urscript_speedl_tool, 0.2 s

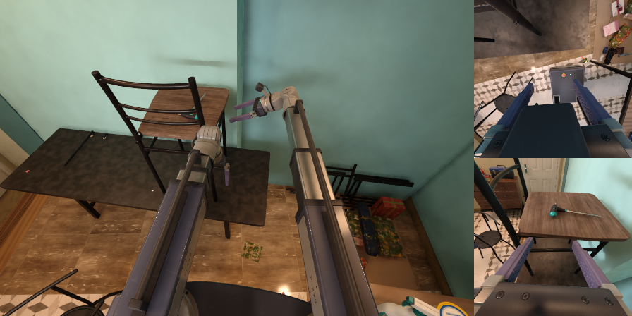R -9 571 750, -86 47 20, 23 0 97, 80. L -83 697 490, 0 100 0, 99 0 -15, 80. Camera 1878, 0 75 66, 100 0 0

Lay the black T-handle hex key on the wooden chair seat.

speedl(in_tool([-0.027, 0.000, -0.053, 0.00, 0.00, 0.00]), a=5) # right
rq_move(0) # right
speedl(in_tool([0.000, 0.000, 0.000, 0.00, 0.00, 0.00]), a=5) # left
rq_move(0) # left
